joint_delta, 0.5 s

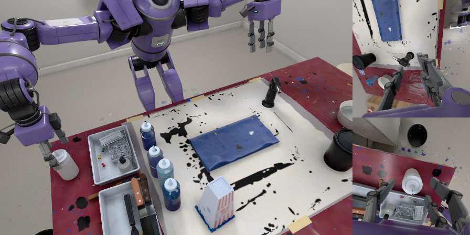R joints 84 105 -52 83 -77 89 94, 551 -541 126, 0 0 -100, -100 1 0, 90. L joints 99 103 -33 127 104 -100 152, 481 290 261, 26 7 -96, -96 -13 -27, 44. Torso joints 330. Camera 1089 -334 708, -64 26 -72, 40 92 -3

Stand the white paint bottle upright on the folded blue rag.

R453490479513500429503486 L500501500500500500500500
